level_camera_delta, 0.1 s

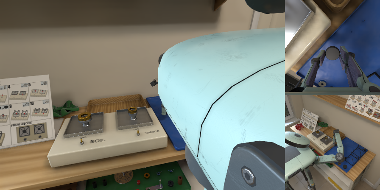R 105 370 685, 0 100 0, 55 0 83, 42. Base. Camera 443, -1 39 92, 100 4 0

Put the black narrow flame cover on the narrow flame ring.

R500456500500500500495
